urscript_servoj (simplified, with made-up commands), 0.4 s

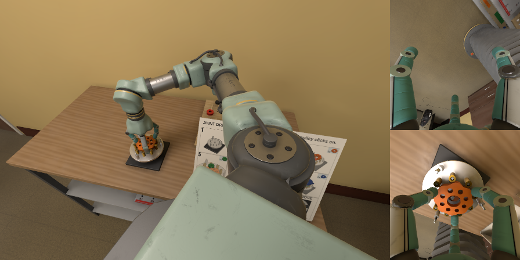R joints 79 58 -92 107 -129 97 2, 457 -318 87, 0 0 -100, -94 -34 0, 71, tips 0 -44 147, 38 21 147, -38 21 147. L joints 112 60 -74 122 -119 146 -79, 346 292 384, 0 0 -100, 0 -100 0, 142, tips 0 82 147, 71 -41 147, -71 -41 147. Torso joints 444. Base. Head -58 48. Camera 67 -67 628, 35 -57 -74, -85 -53 0
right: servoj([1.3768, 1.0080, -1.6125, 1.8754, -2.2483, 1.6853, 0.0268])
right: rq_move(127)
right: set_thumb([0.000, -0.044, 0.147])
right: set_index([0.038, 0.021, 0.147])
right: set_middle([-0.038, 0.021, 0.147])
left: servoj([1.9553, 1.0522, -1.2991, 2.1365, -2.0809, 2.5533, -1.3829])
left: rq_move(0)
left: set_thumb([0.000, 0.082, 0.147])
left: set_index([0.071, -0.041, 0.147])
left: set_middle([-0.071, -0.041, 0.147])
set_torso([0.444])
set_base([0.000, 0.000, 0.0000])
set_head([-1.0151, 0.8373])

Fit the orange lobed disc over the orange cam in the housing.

right: servoj([1.3400, 1.0008, -1.6146, 1.8572, -2.2602, 1.6484, 0.0369])
right: rq_move(154)
right: set_thumb([0.000, -0.040, 0.146])
right: set_index([0.033, 0.018, 0.146])
right: set_middle([-0.033, 0.017, 0.146])
set_base([0.000, 0.000, 0.0001])
set_head([-1.0135, 0.8370])
